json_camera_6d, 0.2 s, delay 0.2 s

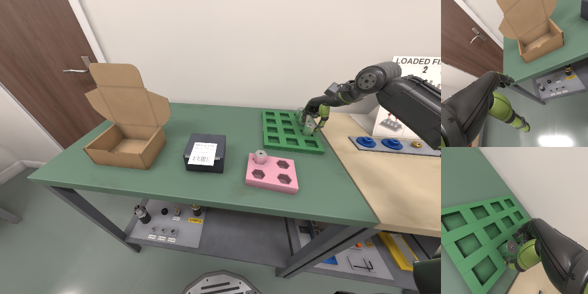R 348 -90 569, 0 75 66, -26 -64 73, 34, tips 15 13 124, 15 80 125, 6 44 74, -10 40 66, -21 39 60. L -454 95 238, 0 75 66, 13 65 -74, 96, tips 15 12 123, 21 -106 124, 4 -106 125, -13 -107 122, -28 -104 102. Base. Head -8 41. Camera 1233, 0 -75 -66
{"right": {"position": [0.348, -0.090, 0.569], "rotation": [-0.966, 0.169, -0.196, -0.259, -0.637, 0.726], "gripper": 0.034, "thumb": [0.015, 0.013, 0.124], "index": [0.015, 0.080, 0.125], "middle": [0.006, 0.044, 0.074], "ring": [-0.010, 0.040, 0.066], "little": [-0.021, 0.039, 0.060]}, "left": {"position": [-0.454, 0.095, 0.238], "rotation": [0.991, -0.090, 0.100, 0.135, 0.653, -0.745], "gripper": 0.096, "thumb": [0.015, 0.012, 0.123], "index": [0.021, -0.106, 0.124], "middle": [0.004, -0.106, 0.125], "ring": [-0.013, -0.107, 0.122], "little": [-0.028, -0.104, 0.102]}, "base": [0.000, 0.000, 0.000], "head": [-0.136, 0.720]}

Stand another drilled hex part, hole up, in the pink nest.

{"right": {"position": [0.348, -0.080, 0.579], "rotation": [-0.965, 0.171, -0.198, -0.262, -0.637, 0.725], "gripper": 0.034, "thumb": [0.015, 0.013, 0.124], "index": [0.015, 0.080, 0.125], "middle": [0.006, 0.044, 0.074], "ring": [-0.010, 0.040, 0.065], "little": [-0.021, 0.039, 0.059]}, "left": {"position": [-0.454, 0.095, 0.238], "rotation": [0.991, -0.090, 0.101, 0.135, 0.653, -0.745], "gripper": 0.096, "thumb": [0.015, 0.012, 0.123], "index": [0.021, -0.106, 0.124], "middle": [0.004, -0.106, 0.125], "ring": [-0.013, -0.107, 0.122], "little": [-0.028, -0.104, 0.102]}, "base": [0.000, 0.000, 0.000], "head": [-0.136, 0.720]}
